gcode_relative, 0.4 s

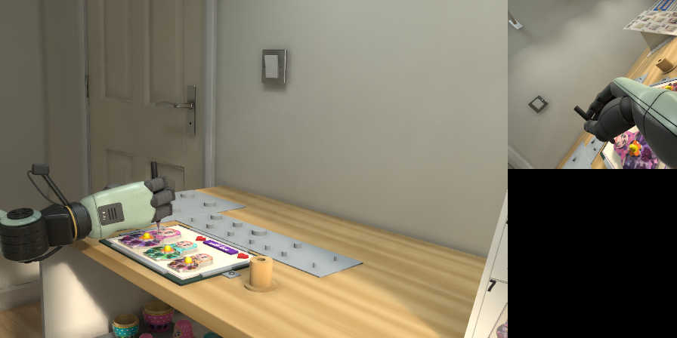R 412 -409 911, 97 23 3, 22 -96 17, 5, tips 20 43 148, 27 69 149, 6 67 149, -17 63 144. Camera -414 -1090 1140, 86 48 -18, 49 -87 3

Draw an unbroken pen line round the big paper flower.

G91 G1 X-1.9 Y-0.4 Z0.0 A0.0 B0.0 C0.0 S0.0
